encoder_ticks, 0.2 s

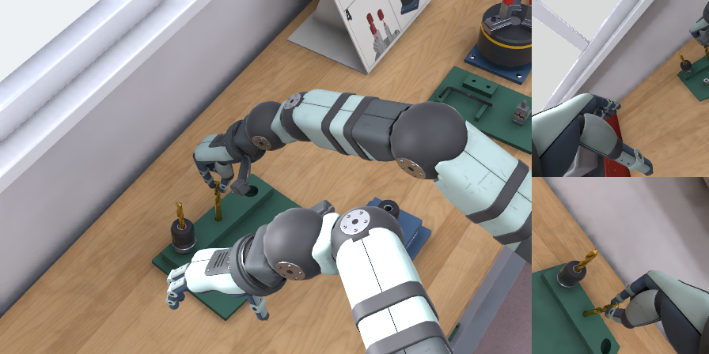R joints 124 4 -22 72 -17 -14 9, 664 -339 126, 0 0 -100, 98 -17 0, 1, tips 12 29 105, 14 46 106, 6 37 53, -9 36 47. L joints 153 -2 58 84 60 -28 -4, 509 -18 347, 0 0 -100, -100 0 0, 81, tips 13 10 103, 18 -89 104, 3 -89 105, -11 -90 102. Torso joints 730. Base. Camera 258 470 1229, 23 -59 -77, -94 -35 -1
3462,2091,1794,2872,1855,1887,2155,1,12,29,105,14,46,106,6,37,53,-9,36,47,3783,2029,2713,3004,2735,1724,2002,81,13,10,103,18,-89,104,3,-89,105,-11,-90,102,730,0,0,2048

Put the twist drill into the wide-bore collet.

3484,2090,1790,2875,1851,1867,2154,0,14,39,102,15,36,103,6,37,53,-9,36,47,3783,2029,2713,3004,2735,1724,2002,81,13,10,103,18,-89,104,3,-89,105,-11,-90,102,730,0,0,2048
